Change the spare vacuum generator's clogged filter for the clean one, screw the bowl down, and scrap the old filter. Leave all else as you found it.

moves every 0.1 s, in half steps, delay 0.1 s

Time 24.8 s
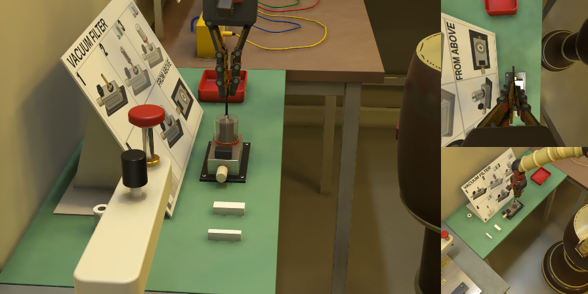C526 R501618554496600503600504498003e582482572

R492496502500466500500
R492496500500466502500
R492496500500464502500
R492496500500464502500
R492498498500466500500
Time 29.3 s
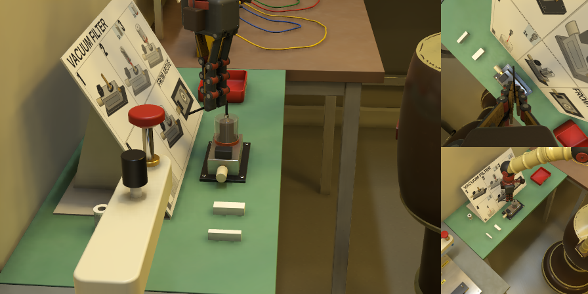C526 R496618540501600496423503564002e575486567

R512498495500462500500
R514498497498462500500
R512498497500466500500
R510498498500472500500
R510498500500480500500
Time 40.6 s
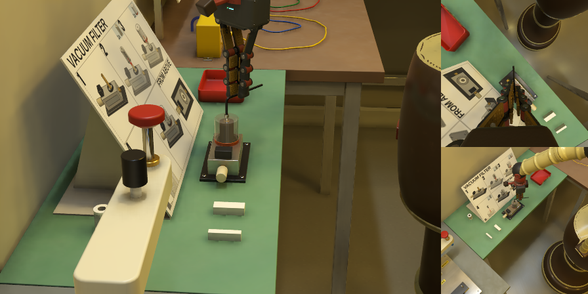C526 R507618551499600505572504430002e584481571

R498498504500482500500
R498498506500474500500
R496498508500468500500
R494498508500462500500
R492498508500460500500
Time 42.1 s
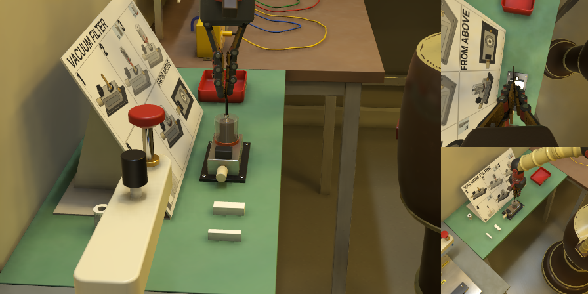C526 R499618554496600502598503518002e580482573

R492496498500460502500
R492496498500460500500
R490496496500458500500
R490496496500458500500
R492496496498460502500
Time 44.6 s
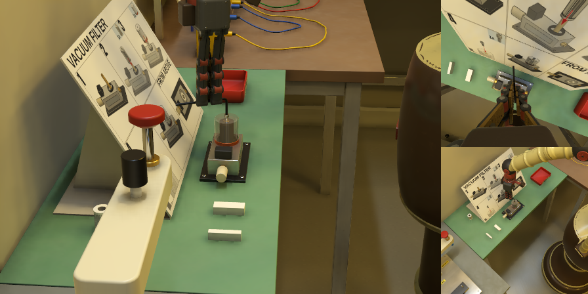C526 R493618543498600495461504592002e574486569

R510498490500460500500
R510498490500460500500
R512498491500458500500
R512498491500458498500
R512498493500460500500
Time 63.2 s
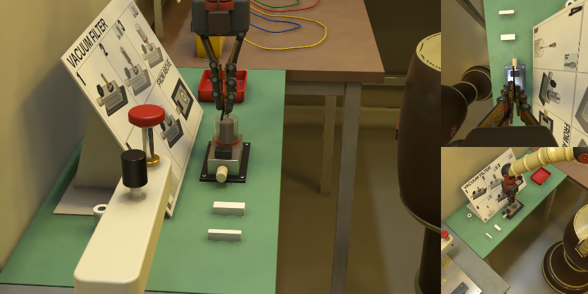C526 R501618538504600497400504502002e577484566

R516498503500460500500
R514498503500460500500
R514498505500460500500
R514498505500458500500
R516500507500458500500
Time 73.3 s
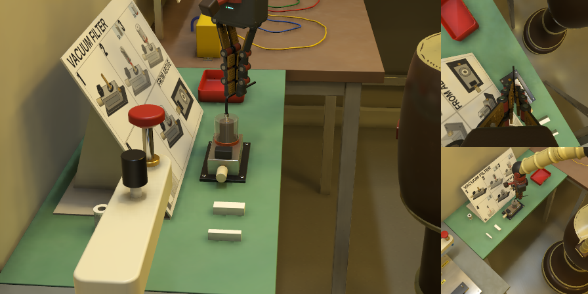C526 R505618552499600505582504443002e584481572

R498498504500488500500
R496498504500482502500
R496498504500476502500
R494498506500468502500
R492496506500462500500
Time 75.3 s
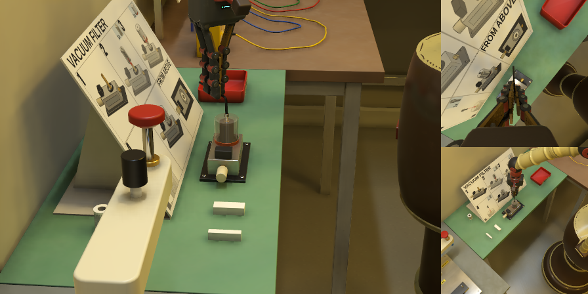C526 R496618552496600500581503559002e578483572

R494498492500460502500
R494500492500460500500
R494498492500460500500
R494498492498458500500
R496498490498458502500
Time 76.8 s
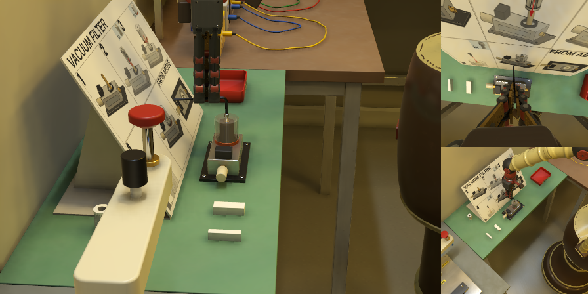C526 R493618545498600496487503599002e574485569

R505500488500460500500
R506498490500460500500
R506500490500460500500
R508500490498460502500
R508500490498458502500
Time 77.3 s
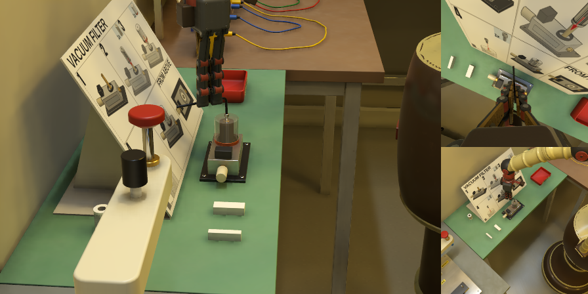C526 R494618542500600496454504589002e574486568

R510500490498458502500
R510500490500460500500
R510500492500460500500
R512500493500460500500
R512500493498460500500
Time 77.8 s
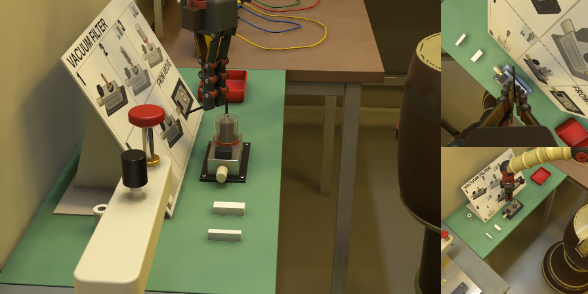C526 R495618540501600496426504567002e574486567

R514500495498460500500
R514500495498462500500
R510500496500474500500
Re500512496
hold
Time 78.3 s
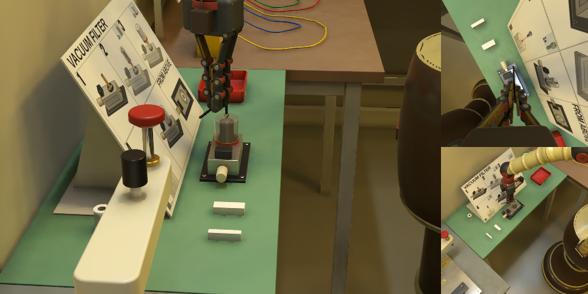C526 R497618538503600497411504546002e575486566

hold
hold
R508498500498484502500
R512498499498470502500
R516498497500460500500
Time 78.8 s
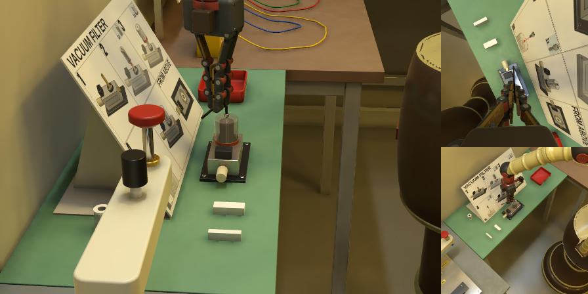C526 R498618538502600496407504536002e576486566

R516498497500460500500
R516498499500460500500
R516498501498460500500
R516498501500460500500
R514498503500460500500
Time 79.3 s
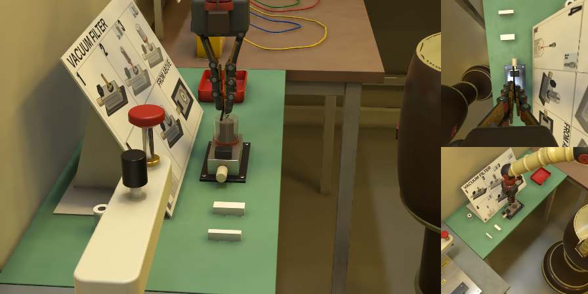C526 R501618537503600497400503502002e577485566

R514498503500460498500
R514498505500458498500
R514498505500458500500
R516498507500460500500
R514498507500460500500
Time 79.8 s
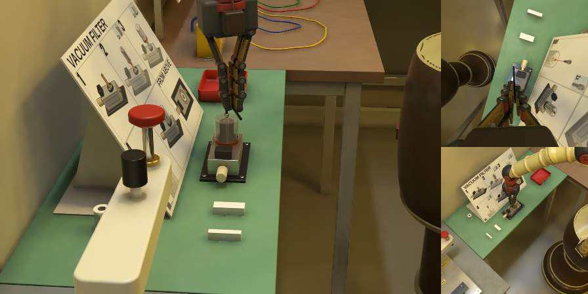C526 R503618538504600499406504467002e579484566

R514498507500460500500
R514498509500460500500
R512498511500460500500
R512498511500458500500
R510498510500458500500
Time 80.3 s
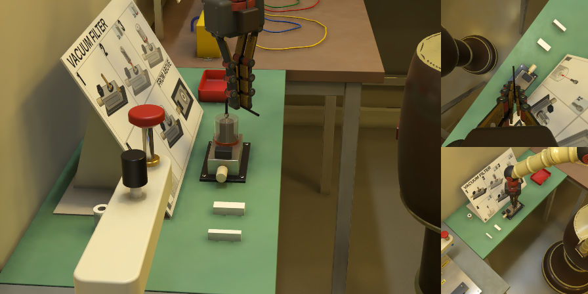C526 R506618539505600500423504436002e580483566

R509498512502460500500
R509498512502460500500
R507500512500460502500
R507500512500460502500
R507498514500460500500
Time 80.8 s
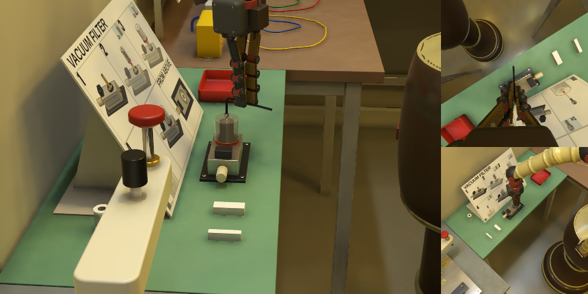C526 R508618541504600501450503413002e582482567

R505498514502458500500
R505498514502458500500
R503498514500460502500
R503498514500466502500
R501498512500472500500
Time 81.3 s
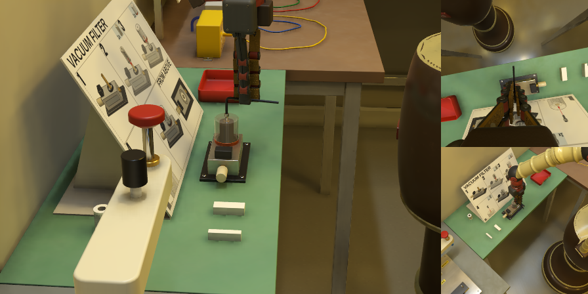C526 R509618544504600503482503402002e583481568

R502498508502478500500
R502498506502484500500
R502498504500492502500
Re498512500
hold
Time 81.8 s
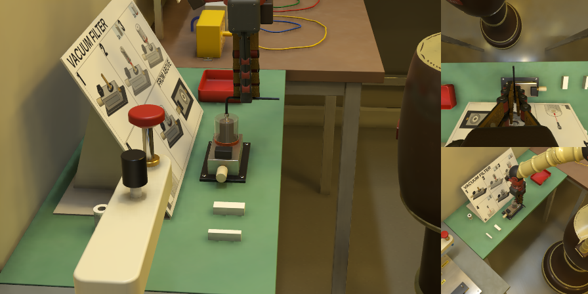C526 R509618545503600504495504400002e584481569

hold
hold
R500496500500506500500
R500496500500512500500
R500494498500514500500
R500490498500514502500
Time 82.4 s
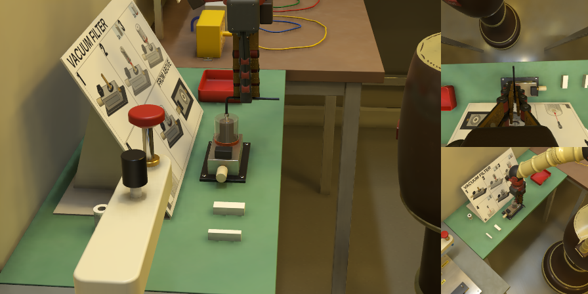C526 R509618545504600503490504401002e584482569

R500488496500516502500
R498486496500520502500
R498488492500532502500
R499492488500544500500
R499494488500544500500
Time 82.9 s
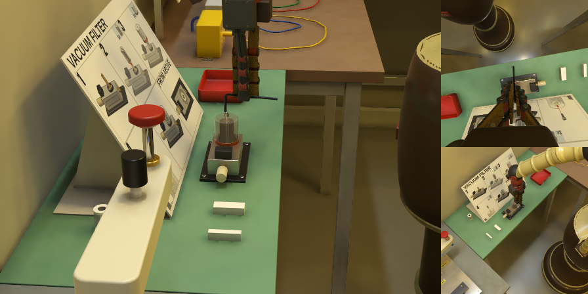C526 R508616543504600503471504404002e584481568

R498496492500538500500
R496496492500540500500
R494498490500552500500
R489496485500568500500
R487498485500580500500
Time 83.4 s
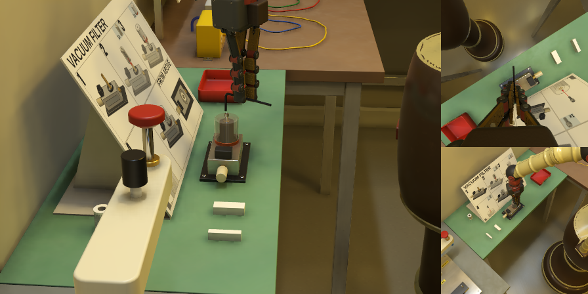C526 R507616541505600501435504424002e582482567

R483496487500584500500
R480498491500586500500
R478496493500586502500
R478496497500586502500
R478496501500586502500
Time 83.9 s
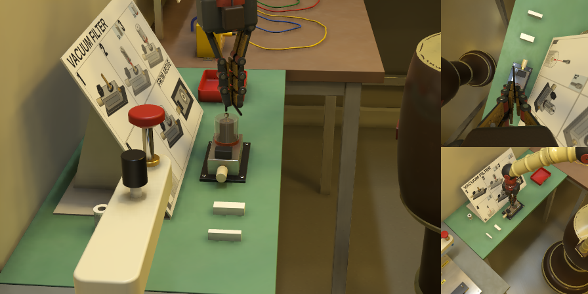C526 R502617538504600498401504487002e578484566

R478494503498586500500
R480496509498588500500
R479496513500588500500
R481496517500586500500
R481496519500586502500
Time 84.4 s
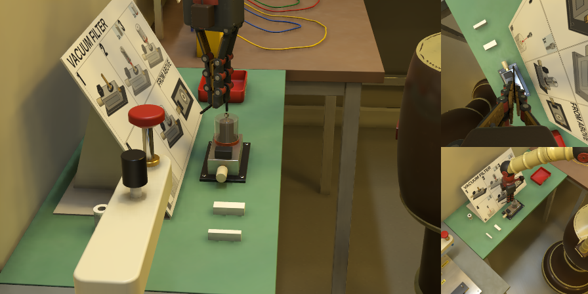C526 R496616539502600495419504559002e575485567

R487496521500586502500
R491496524500586500500
R495494526500586500500
R497496526500586500500
R501496528502588500500
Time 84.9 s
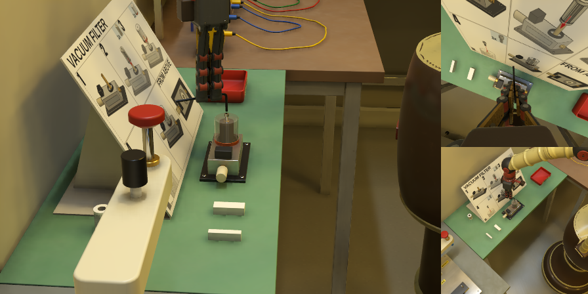C526 R493616544498600495480504598002e575485570

R505496528502588500500
R509496526500586500500
R513496525500586500500
R517496523500586500500
R521496519500586500500
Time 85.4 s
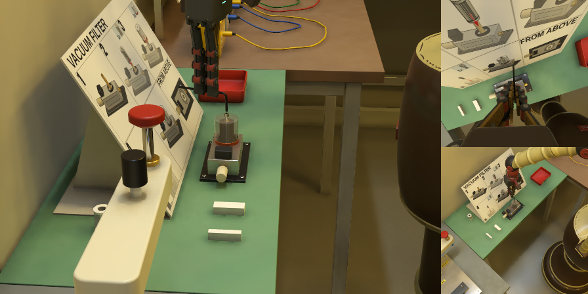C526 R494616550496600498553504585002e577483572

R523496517500586500500
R523496515500588500500
R526496511500588500500
R526496509500586500500
R528498505502586500500
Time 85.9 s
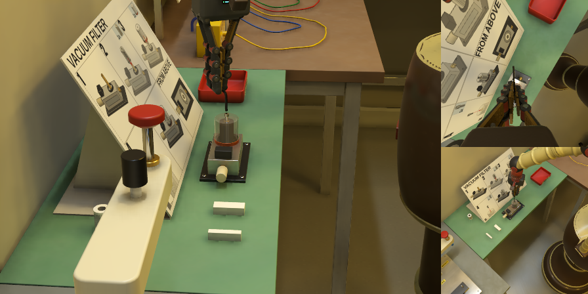C526 R499616553495600501597504526002e581481573

R528496499500586500500
R528498495500588500500
R526498493500586500500
R522500493500576500500
R518498491500562500500
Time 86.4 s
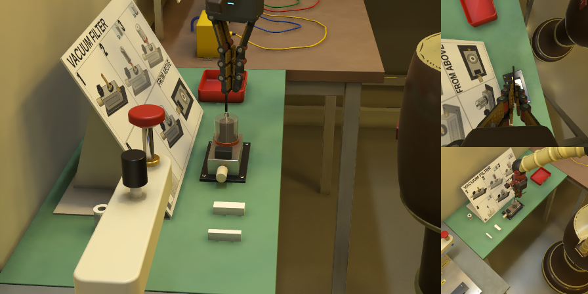C526 R504616553498600505589504454002e584480572

R514500493500548500500
R510498494500534500500
R506498496498520500500
hold
hold
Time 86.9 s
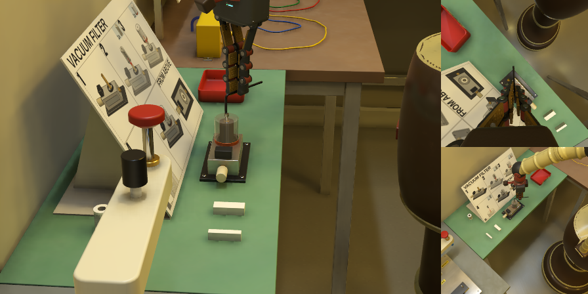C526 R506617551499600505569504428002e584480571

hold
R504498502
R506498502
R504498502500498500500
R504498502500496500500
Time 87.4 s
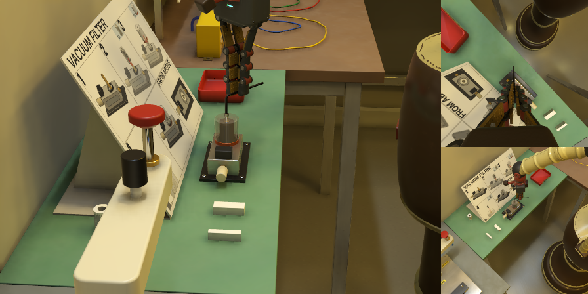C526 R507617551499600504569504428002e585480571

R502498502
hold
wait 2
R504498502
R504500502500498500500
R502500502500496500500
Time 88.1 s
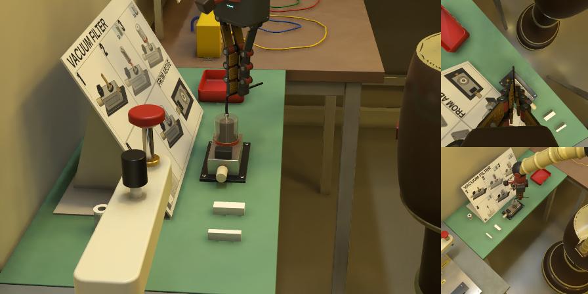C526 R507618552499600504571504429002e584480571

R502500504500490500500
R500498504500486500500
R500498504500486500500
R500498504500486500500
R498498506500486500500
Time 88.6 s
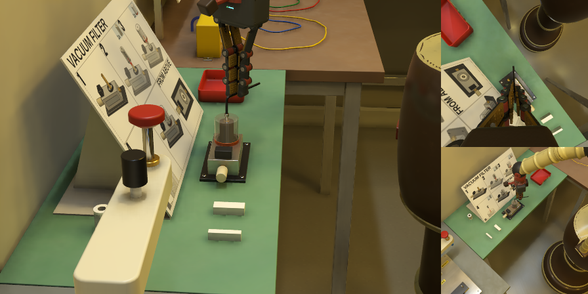C526 R506618552499600504578503437002e584480571

R498498506500486500500
R500498504500490500500
hold
hold
R502498502502496502500
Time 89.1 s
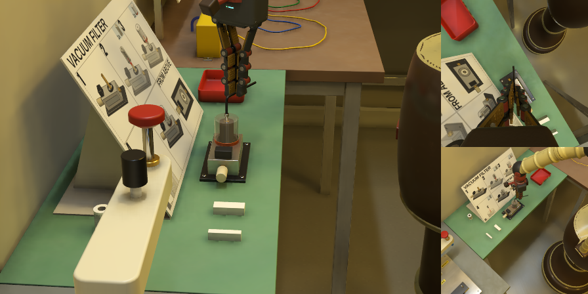C526 R506618552499600504582503443002e584480572

R500500504502490500500
R498500504500482500500
R496500506500476500500
R494500506500468500500
R494500506502462500500
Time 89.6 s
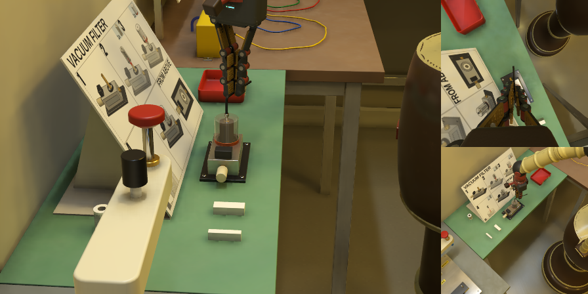C526 R504618553498600504590504457002e583480572

R492500506502458500500
R492500506502458500500
R492500504500458500500
R490500504500458500500
R490500502500458500500
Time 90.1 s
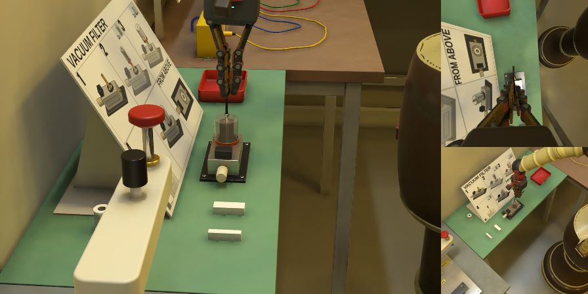C526 R502618554497600503600504492002e582481573

R490500500502460500500
R492500500502460502500
R492500498500458502500
R492500498500458500500
R492500498500458500500
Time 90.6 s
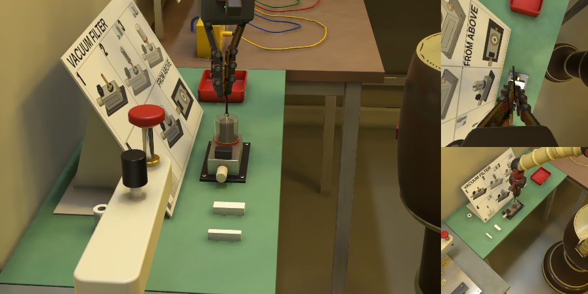C526 R499618554495600502596504527002e580482572

R492500496500458500500
R492500494500460500500
R492500494500460500500
R492500494500458500500
R494500492500458500500
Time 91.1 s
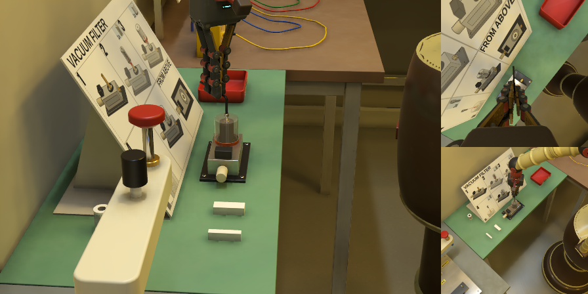C526 R496618552496600500581503559002e578483572

R494500492500458500500
R494500490498458500500
R496500490498460500500
R496500490500460502500
R498500490500458502500
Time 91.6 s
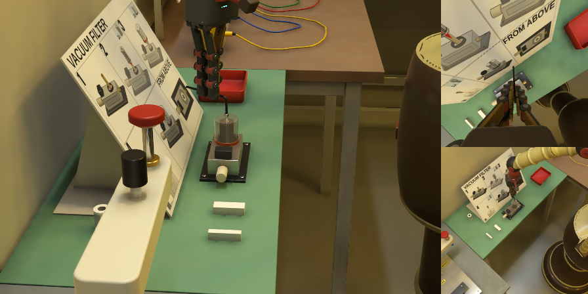C526 R494618550496600499556503583002e576484571

R499500488500458500500
R499500488498460500500
R501500488498460500500
R502500490498458500500
R503500488500458500500
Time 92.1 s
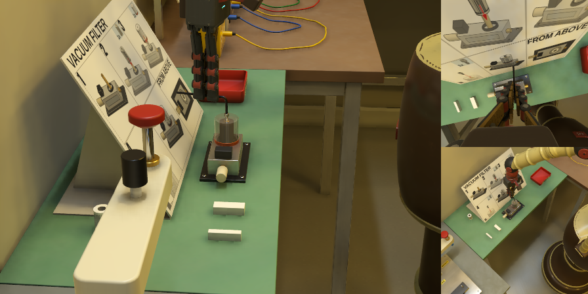C526 R493618548496600497523504597002e575484570

R503500488500458500500
R505500488500458500500
R505500488500458500500
R507500488500458500500
R507500488500460500500
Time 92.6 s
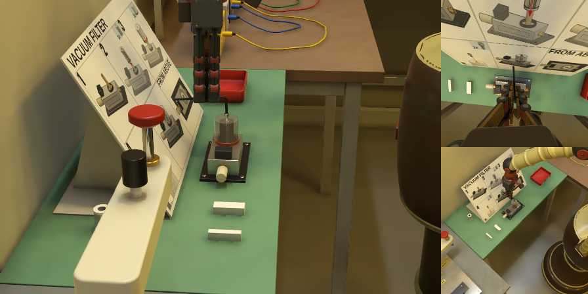C526 R493618545498600496487503599002e574485569

R507500488500460500500
R509500488500458500500
R509500488498458500500
R508500490498458500500
R510500490500458500500
